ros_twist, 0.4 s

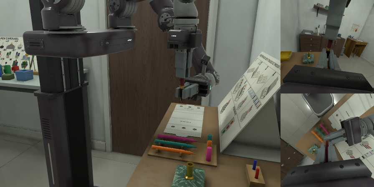R 416 -114 1035, 0 1 -100, 40 92 1, 11. L 416 -112 973, -23 -97 0, -97 23 0, 11. Camera 560 -763 1170, -38 88 -29, 92 40 0

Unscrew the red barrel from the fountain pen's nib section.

right_twist: {linear: {x: 0.001, y: -0.001, z: 0.000}, angular: {x: -0.01, y: -0.02, z: 2.10}}
right_gripper: {position: 0.000}
left_twist: {linear: {x: 0.000, y: 0.000, z: 0.000}, angular: {x: 0.00, y: 0.00, z: 0.00}}
left_gripper: {position: 0.000}
